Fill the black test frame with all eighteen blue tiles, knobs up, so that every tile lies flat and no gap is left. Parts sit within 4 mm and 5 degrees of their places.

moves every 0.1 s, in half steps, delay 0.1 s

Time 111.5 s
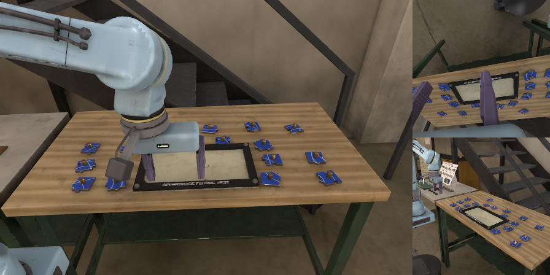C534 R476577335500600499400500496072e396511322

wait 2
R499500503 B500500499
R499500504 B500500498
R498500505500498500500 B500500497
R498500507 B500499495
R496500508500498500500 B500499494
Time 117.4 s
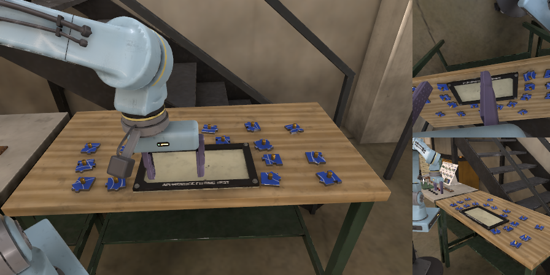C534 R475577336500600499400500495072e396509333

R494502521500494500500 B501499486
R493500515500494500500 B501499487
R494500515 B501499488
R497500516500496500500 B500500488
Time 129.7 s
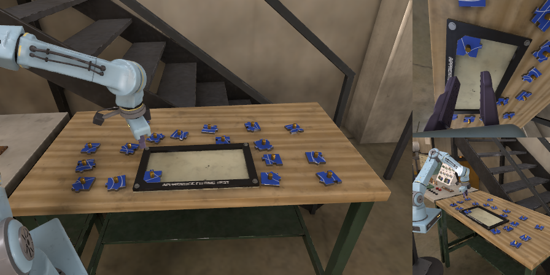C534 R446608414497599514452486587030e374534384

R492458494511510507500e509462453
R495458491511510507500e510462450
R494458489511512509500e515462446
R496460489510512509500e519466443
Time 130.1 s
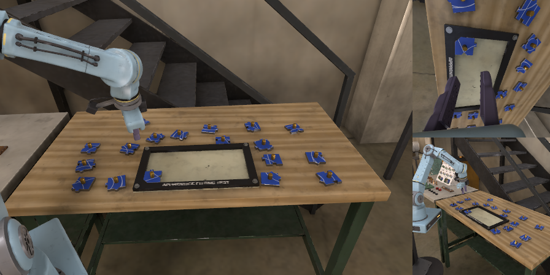C534 R445598412492597524462475589030e377523371

R495460487510512511500e522466440
R497460486511512513500e526466438
R501462483511512513500e529468437
R502464480511512513500e531470437
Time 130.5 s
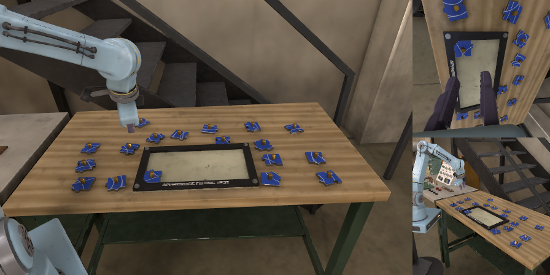C534 R444591409487594531472466590030e381518361

R502466480510514516500e536472433
R506470479508514518500e541476433
R507474478508514518500e545480434
R509476476509514520500e550482430
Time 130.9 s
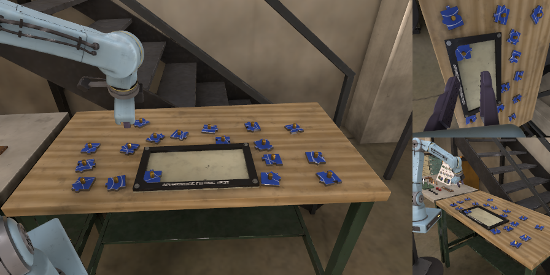C534 R445583404478589541488456589030e391511343

R509480476507512521500e553488433
R513484477506512523500e558492434
R515486476506514523500e561496437
R520490478506516523500e563500436
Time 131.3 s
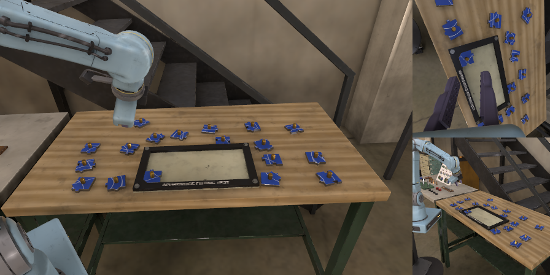C534 R448579399468582548505451587030e403509329

R530492483505522526500e575506434
R554486490505532526500e576510443
R566484507501538523500e567512462
R578482518502544518500
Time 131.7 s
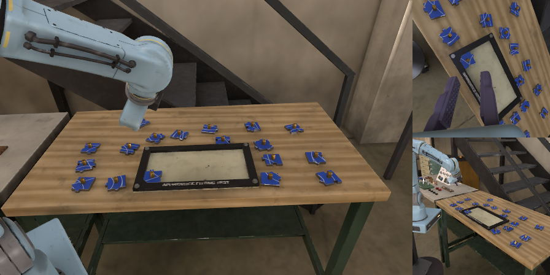C534 R459577397465574557533452582030e419510318

R587482521504550518500
R590482522504552518500
R592486523502550518500
R592490523502550518500
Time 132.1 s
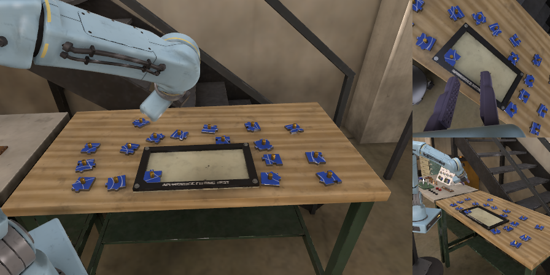C534 R476574401477570568563457565030e427513316

R592492522505550520500
R591494520505550520500
R591500520505550521500
R587504521507548521500
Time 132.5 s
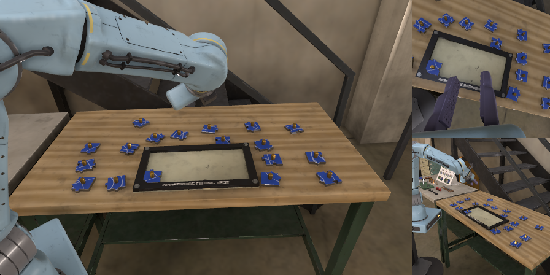C534 R498573407496566575590470531030e439517319

R584506518506546519500
R584508516506546519500
R584512516506546519500
R584516511506544519500
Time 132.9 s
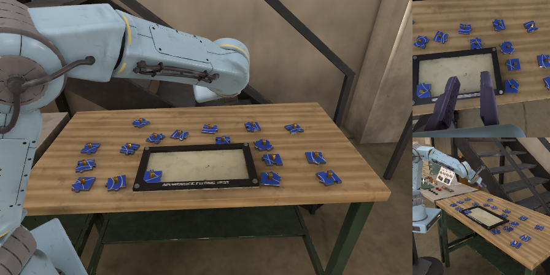C534 R514575411510563577599483501030e446520323

R586522505504542518500
R592532498504540518500
R598544490503540516500
R597554480500536513500
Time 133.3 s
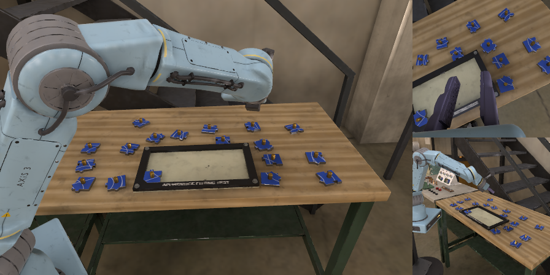C534 R534582412524564573595497470030e455526330

R591558475498534511500
R583558476495530510500
R576556474494528508500
R568554475496526506500
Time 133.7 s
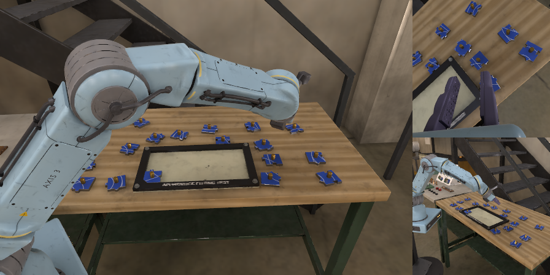C534 R555597406536569562584505446030e467538339

R560550477495522504500
R554548479494520502500
R549546481494520502500
R541540484494518502500
